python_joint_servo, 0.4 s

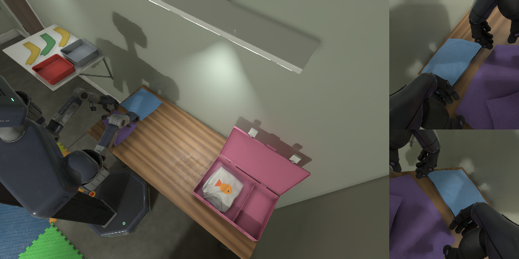R joints 90 -30 -110 87 -25 -60 -7, 441 85 46, 0 -1 -100, 91 43 0, 30, tips 15 24 124, 21 69 125, 4 69 125, -12 70 122, -28 72 109. L joints -86 -18 96 100 37 -70 -33, 441 261 46, 0 0 -100, -91 42 0, 30, tips 15 -24 124, 21 -69 126, 4 -69 125, -13 -70 121, -27 -72 110. Torso joints 603. Base. Camera 118 -602 1161, 43 25 -87, 59 -81 6
right.servo_j([1.567, -0.529, -1.916, 1.511, -0.430, -1.049, -0.122])
right.gripper.move(0.030)
right.move_thumb(0.015, 0.024, 0.124)
right.move_index(0.021, 0.069, 0.125)
right.move_middle(0.004, 0.069, 0.125)
right.move_ring(-0.012, 0.070, 0.122)
right.move_little(-0.028, 0.072, 0.109)
left.servo_j([-1.506, -0.310, 1.669, 1.746, 0.653, -1.215, -0.568])
left.gripper.move(0.030)
left.move_thumb(0.015, -0.024, 0.124)
left.move_index(0.021, -0.069, 0.126)
left.move_middle(0.004, -0.069, 0.125)
left.move_ring(-0.013, -0.070, 0.121)
left.move_little(-0.027, -0.072, 0.110)
torso.move(0.603)
base.move(0.000, 0.000, 0.000)

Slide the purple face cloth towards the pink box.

right.servo_j([1.576, -0.523, -1.910, 1.484, -0.422, -1.019, -0.124])
right.move_middle(0.004, 0.070, 0.125)
right.move_ring(-0.013, 0.069, 0.122)
right.move_little(-0.027, 0.072, 0.109)
left.servo_j([-1.467, -0.291, 1.640, 1.725, 0.647, -1.195, -0.598])
left.move_index(0.022, -0.069, 0.125)
left.move_middle(0.004, -0.070, 0.125)
left.move_ring(-0.013, -0.069, 0.122)
